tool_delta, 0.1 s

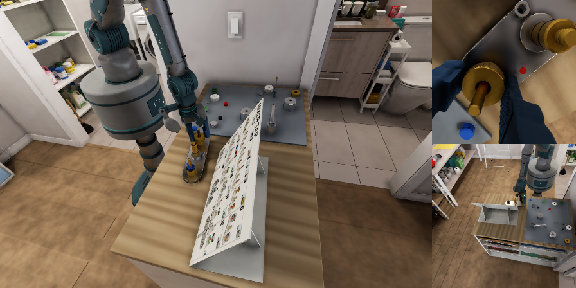R -134 570 616, 0 100 1, -92 0 -39, 44. Base. Camera 615, -6 70 71, 100 8 0

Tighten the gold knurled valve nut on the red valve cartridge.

R496499500500500519494 B500500500
